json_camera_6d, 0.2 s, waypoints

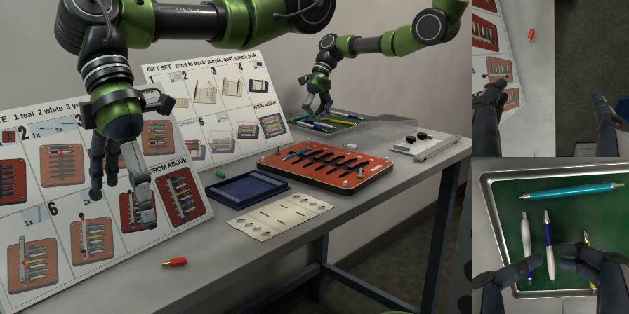R 272 -135 1573, 0 94 35, 72 -24 65, 19, tips 0 -19 129, 12 18 131, -12 18 131. L -149 53 619, 1 94 34, 58 28 -77, 126, tips 0 75 145, 12 -74 147, -12 -74 147. Base. Camera 449, -1 -94 -34
{"right": {"position": [0.272, -0.135, 1.573], "rotation": [-0.699, -0.245, 0.672, 0.715, -0.245, 0.655], "gripper": 0.019, "thumb": [0.000, -0.019, 0.129], "index": [0.012, 0.018, 0.131], "middle": [-0.012, 0.018, 0.131]}, "left": {"position": [-0.149, 0.053, 0.619], "rotation": [0.816, -0.205, 0.541, 0.578, 0.276, -0.768], "gripper": 0.126, "thumb": [0.000, 0.075, 0.145], "index": [0.012, -0.074, 0.147], "middle": [-0.012, -0.074, 0.147]}, "base": [0.000, 0.000, 0.000]}

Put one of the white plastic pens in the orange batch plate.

{"right": {"position": [0.269, -0.126, 1.577], "rotation": [-0.699, -0.245, 0.671, 0.715, -0.245, 0.655], "gripper": 0.019, "thumb": [0.000, -0.019, 0.130], "index": [0.012, 0.018, 0.131], "middle": [-0.012, 0.018, 0.131]}, "left": {"position": [-0.149, 0.052, 0.619], "rotation": [0.816, -0.205, 0.541, 0.578, 0.276, -0.768], "gripper": 0.126, "thumb": [0.000, 0.075, 0.145], "index": [0.012, -0.074, 0.147], "middle": [-0.012, -0.074, 0.147]}, "base": [0.000, 0.000, 0.000]}
